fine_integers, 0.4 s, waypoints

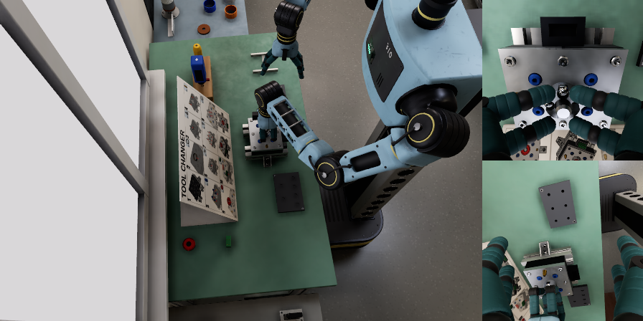R 301 -235 1030, 3 13 -99, -98 20 0, 112, tips 19 -66 131, 19 66 131, -19 66 131, -19 -66 131. L 372 -57 931, 0 0 -100, 0 100 0, 11, tips 19 14 109, 19 -14 109, -19 -14 109, -19 14 109. Base. Camera 482 577 2106, -1 -41 -91, -100 8 -2
30070,-23456,103012,-19168,23470,1272,11170,1866,-6613,13126,1857,6602,13127,-1857,6618,13091,-1857,-6602,13149,37174,-5661,93134,-32,31398,-11,1142,1857,1358,10918,1857,-1404,10889,-1857,-1439,10920,-1857,1418,10937,0,0,0

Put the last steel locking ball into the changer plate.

30070,-23462,103011,-19172,23473,1261,11170,1868,-6651,13131,1857,6627,13118,-1857,6570,13136,-1857,-6630,13138,36976,-5245,96126,-32,31398,-9,1155,1857,1360,10924,1857,-1375,10884,-1857,-1375,10914,-1857,1403,10923,-3,-9,-1
